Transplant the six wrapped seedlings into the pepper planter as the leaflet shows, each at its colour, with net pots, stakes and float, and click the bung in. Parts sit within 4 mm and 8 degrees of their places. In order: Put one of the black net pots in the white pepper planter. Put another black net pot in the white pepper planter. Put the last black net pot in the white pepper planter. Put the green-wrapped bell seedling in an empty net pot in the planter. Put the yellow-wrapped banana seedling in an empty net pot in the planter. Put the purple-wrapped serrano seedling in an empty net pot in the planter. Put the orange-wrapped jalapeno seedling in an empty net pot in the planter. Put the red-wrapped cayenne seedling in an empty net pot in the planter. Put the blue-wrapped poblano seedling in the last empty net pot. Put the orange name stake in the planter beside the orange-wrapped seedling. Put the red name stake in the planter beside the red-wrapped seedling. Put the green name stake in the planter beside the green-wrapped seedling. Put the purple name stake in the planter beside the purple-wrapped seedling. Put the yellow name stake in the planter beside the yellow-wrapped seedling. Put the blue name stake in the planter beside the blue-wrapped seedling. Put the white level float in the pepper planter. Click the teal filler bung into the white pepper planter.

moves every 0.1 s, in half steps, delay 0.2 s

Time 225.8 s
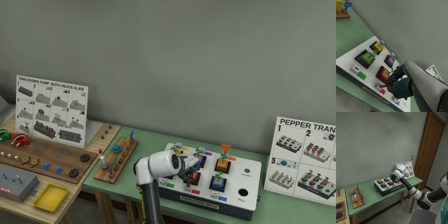C539 R508711416525597496535495594000t514540624i523552626m507553625r490543556l478542551e482708329

Rt500498500i500502500m500502500
Rt500496500i500504500m501504500
Rt500492500i500506499m500509500r500499502l500499501
Rt501493500i500509500m500508500r500497503l501497503
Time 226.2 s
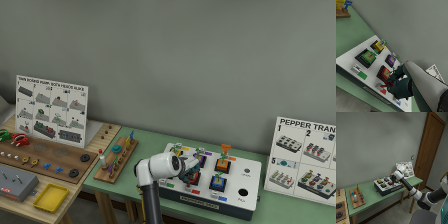C539 R508712416525597495535495594001t514538624i523554626m507554625r490543556l478542551e482708328

Rt501496500i500506500m499505500r500498506l501498506
R497492501r500499504l501498505
R496474499l500500502
R492456502500496500500r500500502l500500502
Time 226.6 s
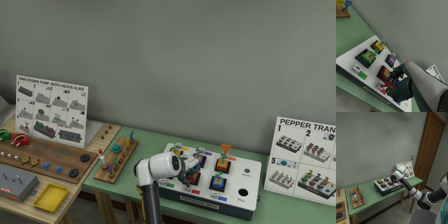C539 R508712416525597495535495594016t515531624i523562626m506562625r490540561l479539556e482708328

R477456509499486502500
R460468521498474503500r500500502
R443482529498466506500r500500502l501500502
R438486533497462508500r500500502
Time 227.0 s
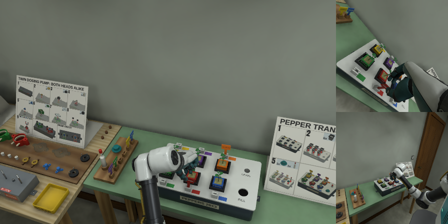C539 R505705417524597497527496596016t515531624i523562626m506562625r490540563l478539558e481706333

R436492532497462508500r500500502
R436492535497460505500
R435494534498460506500
R435494534498460506500
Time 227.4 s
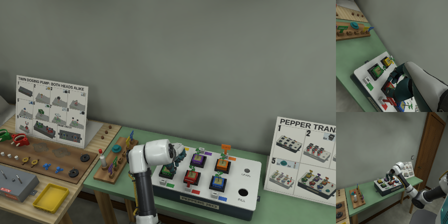C539 R493704424520598500502499600016t515531624i523562626m506562625r490540566l479539559e475706340

R436494532497460508500
R435496534497460508500
R435494534498462506500
R435496534498462506500
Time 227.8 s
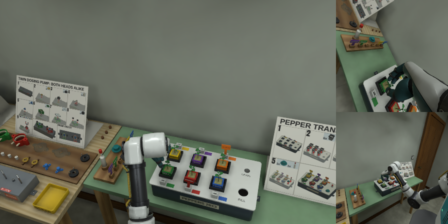C539 R480703431515599503475501597016t515531624i523562626m506562625r490540566l479539559e469704346

R435496534498460506500
R436498532498460506500
R435498534498460506500
R435500534496460507500
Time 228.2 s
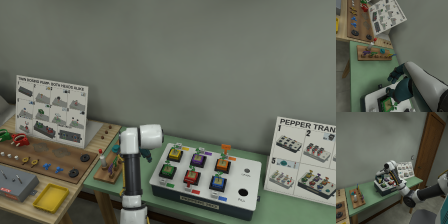C539 R469703437511599505454501589016t515531624i523562626m506562625r490540566l479539559e464701352

R436502532496462507500
R436504532497460508500
R435506534498460506500
R436508535498460506500
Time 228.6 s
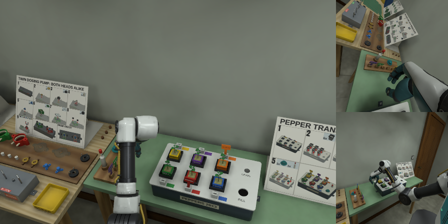C539 R456704445505600504430500571016t515531624i523562626m506562625r490540566l479539559e457695361

R435512534498462506500
R439518531498462506500
R446526527498464506500
R454530522498468506500
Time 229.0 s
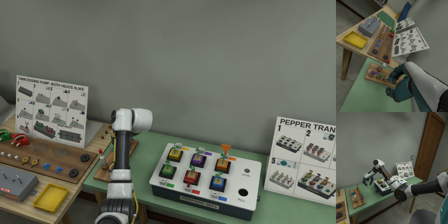C539 R444707452500600503414498551016t515531624i523562626m506562625r490540566l479539559e452687368

R467532517499476504500
R480530508501484503500
R489524502502490501500
R493514500500494500500
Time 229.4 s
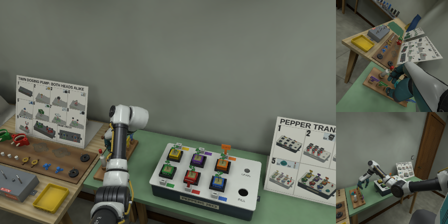C539 R437713455496600501407496536016t515531624i523562626m506562625r490540566l479539559e451682372

hold
hold
hold
R490512501502500501500
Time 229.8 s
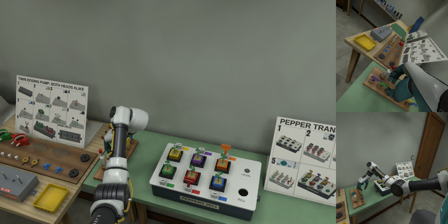C539 R436716456496600501405496532016t515531624i523562626m506562625r490540566l479539559e450680374

R483530503502498501500
R480542506500496500500
R484542506
R491536503
R497528498
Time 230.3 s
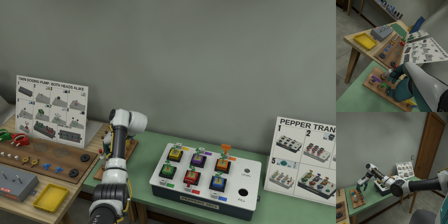C539 R434721457495600501405495531016t515531624i523562626m506562625r490540566l479539559e449680374

R499516497
R499508497
R498502499
hold
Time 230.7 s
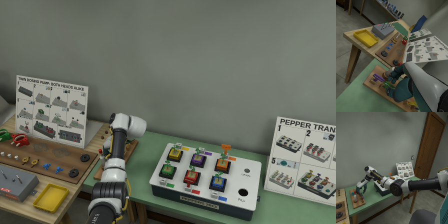C539 R433728457496600501405495530016t515531624i523562626m506562625r490540566l479539559e449679374

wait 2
Rt500504500i500494500m500495500
hold
Rt500504500i500494500m500495500
Rt500504500i500494500m500495500
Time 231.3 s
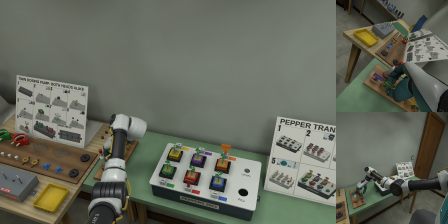C539 R433728458496600501405495530012t515533624i524559626m506560625r490540566l479539559e449679374

Rt500504500i500494500m500495500
Rt500504500m500495500
Rt500504500i500499499m500496500
Rt499500500i500497499m500499499
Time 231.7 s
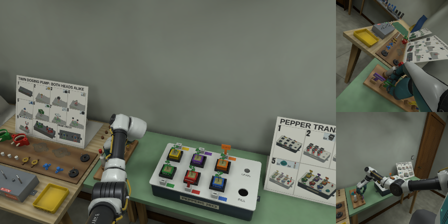C539 R433728458496600501405495530001t515538624i524554627m506554626r490540566l479539559e449679374

Rt500505498i499494498m500497498r500500499
Rt501511496i498491497m499494497r500500497l500500497
Rt502514495i497490497m499493497
Rr500500497
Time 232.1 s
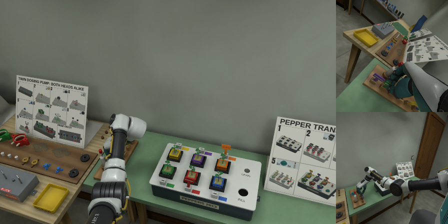C539 R433728458496600501405495530000t515538624i524552626m506553625r490540565l479539559e449679374

Rt501514495r500500497l501501498
Rl501501498
Rr500500497l501501498
Rt502514495l500500498
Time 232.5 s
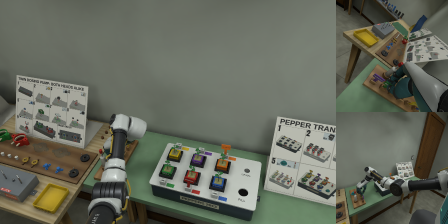C539 R433728458496600501405495530000t515539624i524551626m506551625r490540560l479540555e449679374

Rr500501497l500500498
R499494497
R499484497r500501498l500501498
R499472497
R497460498
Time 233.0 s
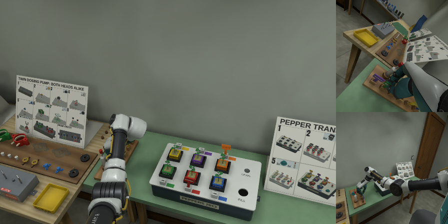C539 R433728457496600501405495530000t515538624i524551626m506552625r490541557l479541552e449679374

R498454496r499501499l500501499
R502446494500508500500
R509440489500520500500
R521442483500532500500
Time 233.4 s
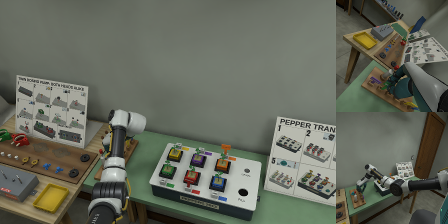C539 R433721457496600502405495531000t515538624i524550626m506552625r490542556l478542551e449679374

R531448475500536500500
R538458472500540500500
R540466471500540500500
R541474470500540500500
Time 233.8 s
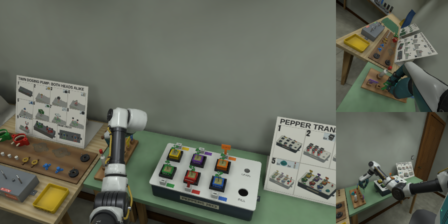C539 R439710454496600503415495552000t515538624i524550626m506552625r490542556l478542551e450687368

R544478469498540499500
R545482468498540499500
R544482469500540500500
R543486468500540500500
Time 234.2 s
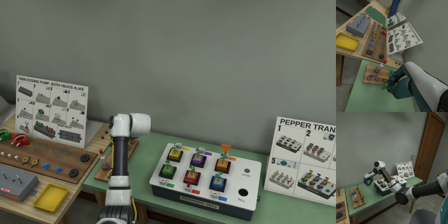C539 R447706449497600504430495571000t515538624i524550626m506552625r490542556l478542551e452693363

R544486469500540500500
R544488469500540500500
R544490469500540500500
R545492468498540499500
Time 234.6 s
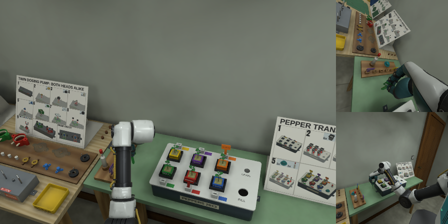C539 R456704443498600505451495587000t515538624i524550626m506552625r490542556l478542551e455699357

R544492466498540499500
R545492468498540499500
R544494469500540500500
R544492469500540500500
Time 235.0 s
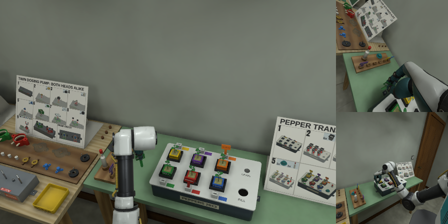C539 R466703437499600505479495598000t515538624i524550626m506552625r490542556l478542551e459703350

R544494469500540500500
R545494468498540499500
R544496469499538497500
R540496471499536497500
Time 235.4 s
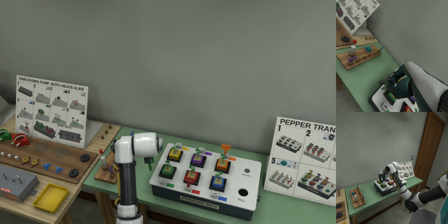C539 R475702431500600505506495600000t515538624i524550626m506552625r490542556l478542551e462706346

R534498474500532500500
R525496480500526500500
R517496485500518500500
R508500491
